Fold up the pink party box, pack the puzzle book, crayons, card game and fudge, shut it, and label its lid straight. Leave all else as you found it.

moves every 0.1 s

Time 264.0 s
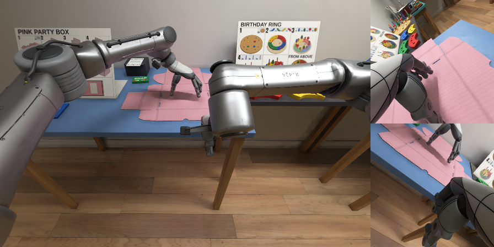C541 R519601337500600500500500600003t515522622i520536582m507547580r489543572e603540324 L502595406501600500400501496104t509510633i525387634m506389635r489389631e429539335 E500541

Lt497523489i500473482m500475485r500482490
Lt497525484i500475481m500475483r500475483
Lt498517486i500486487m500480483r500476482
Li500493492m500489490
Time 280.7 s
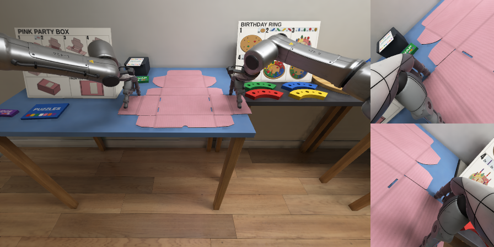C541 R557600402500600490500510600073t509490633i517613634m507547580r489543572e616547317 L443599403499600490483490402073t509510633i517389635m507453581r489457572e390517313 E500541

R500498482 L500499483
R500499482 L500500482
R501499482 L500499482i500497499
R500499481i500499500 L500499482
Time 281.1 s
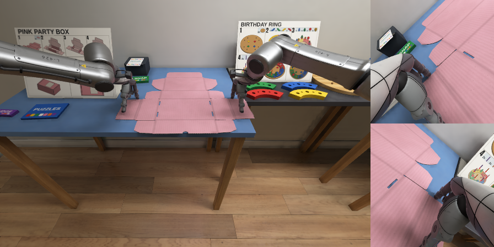C541 R557600395500600490500510600073t509490633i517612634m507547580r489543572e620546313 L443599396499600490483490402072t509510633i517391635m507453581r489457572e386516309 E500541

R500500481 L500499483i500496499
R500500482 L500499483
R500499482 L500499483i499497499
R500499482i500499500 L500499483
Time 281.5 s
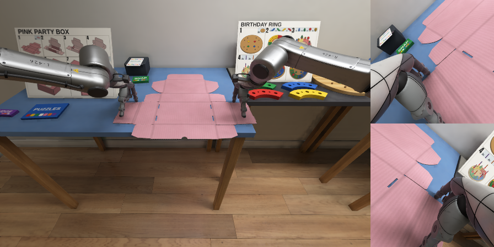C541 R557600387500600490500510600073t509490633i517612634m507547580r489543572e624545310 L443599389499600490483490402075t509510633i517386634m507453581r489457572e382516306 E500541

R501499482 L500500483i500501500
R501499482 L500500483i500502501
R500500482i499500500 L500500482
R500500483 L500500483i500502501
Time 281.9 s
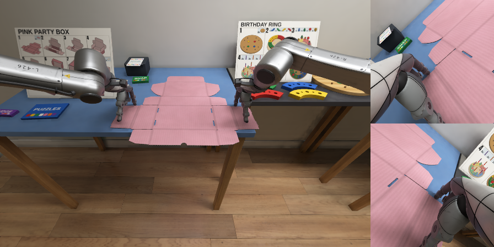C541 R557600379500600490500510600073t509490633i516612634m507547580r489543572e628544306 L443599381499600490483490402075t509510633i516386633m507453581r489457572e378516302 E500541

R500500484i500499500 L500501485i500503501
R500500486i501497501 L500500487
R500500488i501495502 L500500488i501503501
R500500490i501494502 L500499491
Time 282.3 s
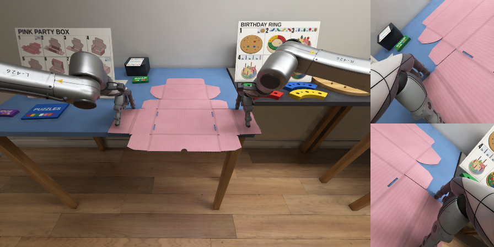C541 R557600374500600490500510600073t509490633i516612634m507547580r489543572e630543304 L443599376499600490483490402074t509510633i516388634m507453581r489457572e376516300 E500541

R500499492i500493502 L500499493
R501499495i500493502 L500500495i500502501
R500500497i500493502
R500501498
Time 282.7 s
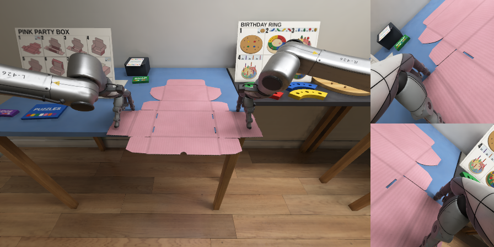C541 R557600372500600490500510600071t509490633i516607636m507547580r489543572e631543303 L443599374499600490483490402074t509510633i517388634m507453581r489457572e375516299 E500541

hold
Li500501500
hold
hold
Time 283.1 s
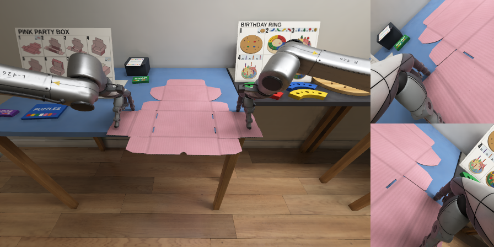C541 R557600372500600491500509600071t509490633i516607636m507547580r489543572e631543303 L443599374499600490483490402074t509510633i516388634m507453581r489457572e375516299 E500541

hold
Ri501496501
hold
Li500503501
Li500504501
Li500505501
Li500506501
hold
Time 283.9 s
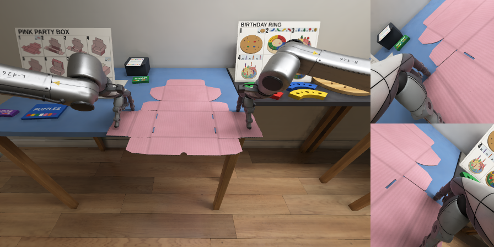C541 R557600372500600491500509600071t509490633i517607636m507547580r489543572e631543303 L443599374499600490483490402072t509510633i516391635m507453581r489457572e375516299 E500541

Li500506502
Li500506502
Ri500497501 Li500508502
hold
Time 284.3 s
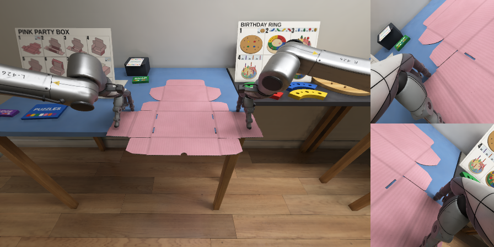C541 R557600372500600490500510600071t509490633i517607636m507547580r489543572e631543303 L443599374499600491483490402071t509510633i516394636m507453581r489457572e375516299 E500541

hold
Ri500498500 Li501506501
hold
Ri501500499
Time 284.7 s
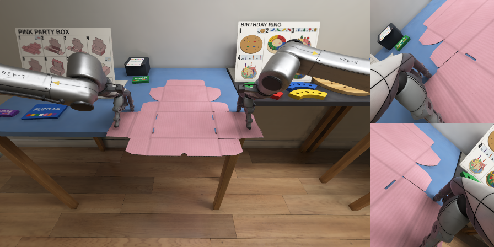C541 R557600372500600490500510600069t509490633i516604636m507547580r489543572e631543303 L443599374499600491483491402070t509510633i516396636m507453581r489457572e375516299 E500541

Ri501503499 Li501505501
Ri500505498
Ri500507498 Li501505501
Ri500508498 L500501498i501506501
Ri500508497
Ri500507498
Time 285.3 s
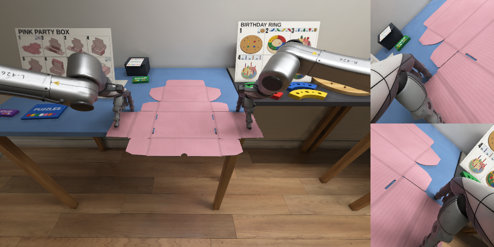C541 R557600371500600490500510600072t509490633i516611635m507547580r489543572e631543303 L443599374499600491483491402069t509510633i517397636m507453581r489457572e375516299 E500541

hold
Ri500503499
R500499499
Ri501500500
Ri501498500
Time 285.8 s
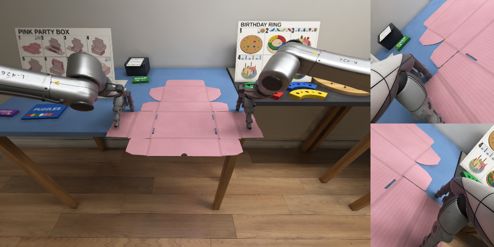C541 R558600371500599490500510599074t509490633i517615633m507547580r489543572e631543303 L443599374499600491483491402069t509510633i517398636m507453581r489457572e375516299 E500541

Ri500497501
Ri500496501
Ri500495502
Ri500493502
Ri500493502
